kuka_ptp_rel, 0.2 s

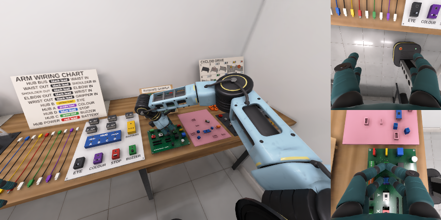R joints 104 22 -115 89 -90 100 66, 487 -193 852, -3 -53 -85, -100 6 0, 0, tips 19 -7 130, 19 7 130, -19 13 132, -19 -12 132. L joints 101 90 -74 125 -74 112 -52, 333 360 991, 0 0 -100, 0 -100 0, 112, tips 19 66 131, 19 -66 131, -19 -66 131, -19 66 131. Torso joints 591. Base. Camera 132 -29 1302, 72 -27 -63, -35 -94 0

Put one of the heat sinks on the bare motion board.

R: GRIP(7.7)
R: SET_thumb({thumb_x 0.0, thumb_y -9.4, thumb_z 0.5})
R: SET_index({index_x 0.0, index_y 10.4, index_z 1.3})
R: SET_middle({middle_x 0.0, middle_y 9.0, middle_z 1.5})
R: SET_ring({ring_x 0.0, ring_y -8.8, ring_z 1.2})
